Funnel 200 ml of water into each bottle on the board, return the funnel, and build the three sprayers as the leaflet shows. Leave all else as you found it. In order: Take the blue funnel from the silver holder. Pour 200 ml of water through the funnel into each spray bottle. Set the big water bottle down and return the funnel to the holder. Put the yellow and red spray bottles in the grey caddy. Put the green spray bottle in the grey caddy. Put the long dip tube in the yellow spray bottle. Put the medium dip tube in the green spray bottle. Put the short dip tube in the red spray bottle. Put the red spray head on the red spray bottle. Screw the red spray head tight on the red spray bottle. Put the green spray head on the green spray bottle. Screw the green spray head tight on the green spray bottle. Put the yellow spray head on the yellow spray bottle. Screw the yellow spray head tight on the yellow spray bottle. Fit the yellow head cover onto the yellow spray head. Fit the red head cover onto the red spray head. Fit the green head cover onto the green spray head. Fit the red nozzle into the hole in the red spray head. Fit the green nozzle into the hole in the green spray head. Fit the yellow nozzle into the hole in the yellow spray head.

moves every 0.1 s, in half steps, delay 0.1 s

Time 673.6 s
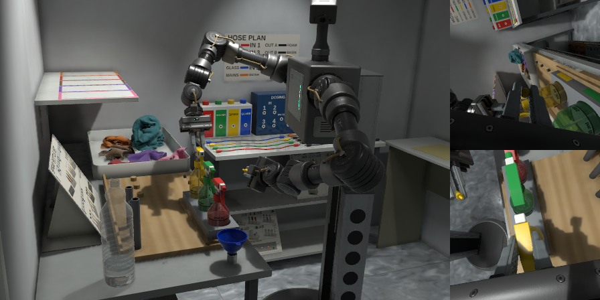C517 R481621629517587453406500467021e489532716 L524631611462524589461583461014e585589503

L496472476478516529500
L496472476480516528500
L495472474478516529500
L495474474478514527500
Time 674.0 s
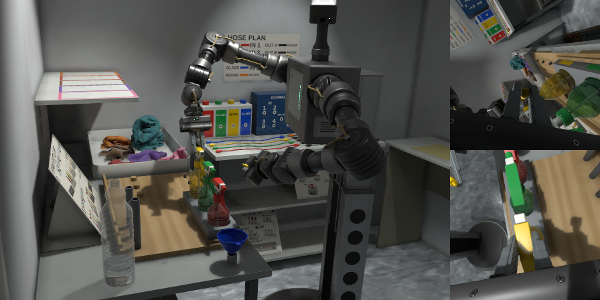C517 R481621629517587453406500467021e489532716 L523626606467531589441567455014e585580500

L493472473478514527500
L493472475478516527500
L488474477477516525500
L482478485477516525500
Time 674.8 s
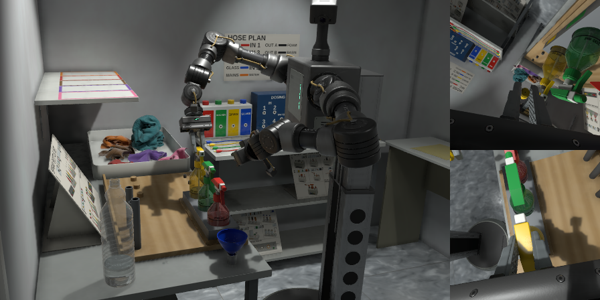C517 R481621629517587453406500467021e489532716 L515616600472549583414527456014e582572499

L430488529471514514500e379548534
Re502494499 L428488532470514513500
L431492533472514510500
L437496531475512509500
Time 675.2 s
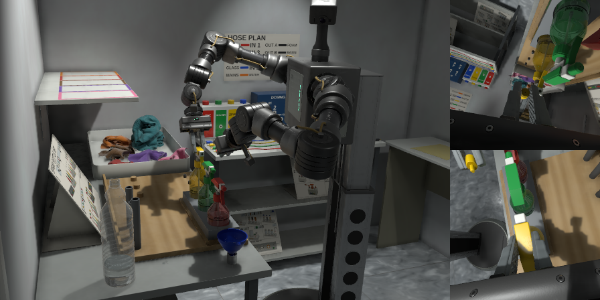C517 R481621629517587453406501467021e489532716 L501614605475562575408510461014e560582505

L446506528481508507500
L453512523486506507500
L462518520491504505500
L472522518494502502500
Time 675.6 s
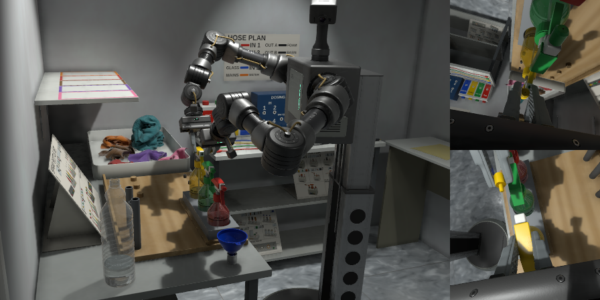C517 R481621629517587453406500467021e490531716 L489616611476570568406501467014e539584516

L482524515
L488522513
L493518509
L498514507
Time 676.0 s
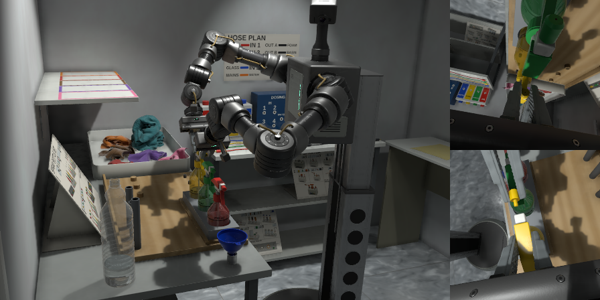C517 R481621629517587453406500467021e490531716 L486620614477571567406500467014e535587519

L499508504
L499504503
hold
hold
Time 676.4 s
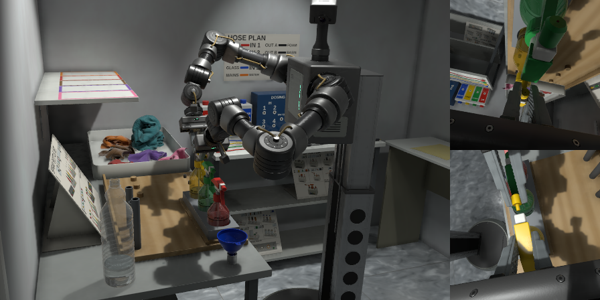C517 R481621629517587453406500467021e489531716 L486621614476571567406500467014e535588520

L501500502
hold
hold
L500500500
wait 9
L498500501
hold
L499500503
L498500505
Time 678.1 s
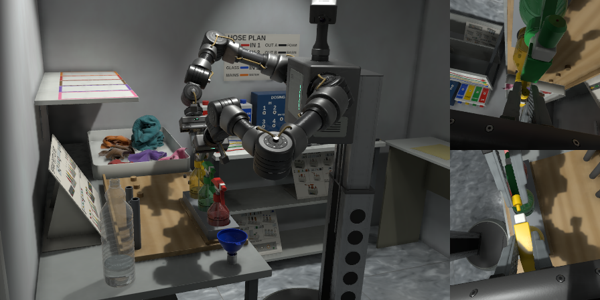C517 R481621629517587453406500467021e490531716 L486622614476571567406500467014e535588520

L498500507
L498500507
L498500507
L498500507
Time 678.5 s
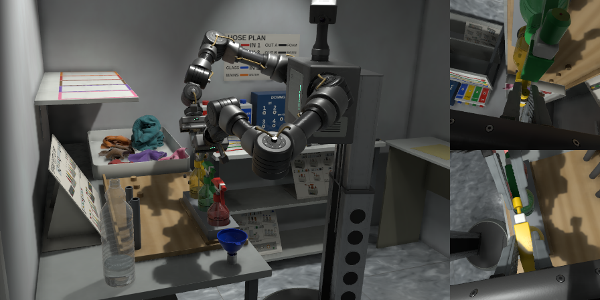C517 R481621629517587453406500467021e490531716 L485622616477571567406500467014e534588521

L498500505
L498502505
L498502507
L496502508
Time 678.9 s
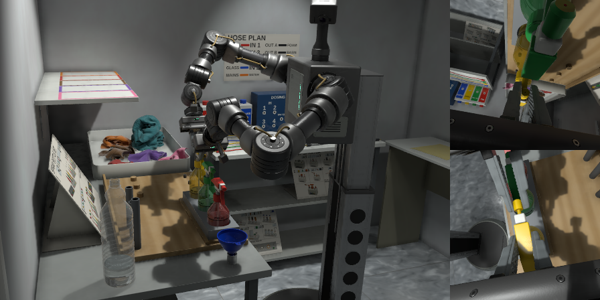C517 R481621629517587453406500467021e489531716 L485621617476570567406500467014e533589521

L496502508
L497502510
L497502510
R500500500 L500500500
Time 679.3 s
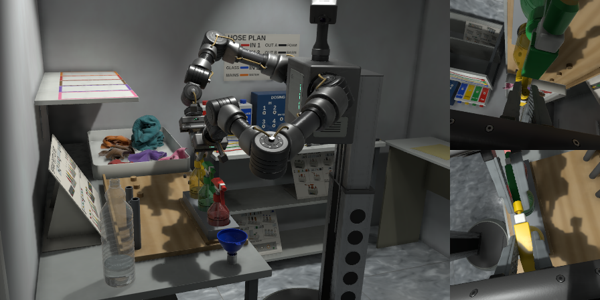C517 R481621629517587453406500467021e489531716 L485621617476571567406500467014e533589522

hold
hold
hold
hold
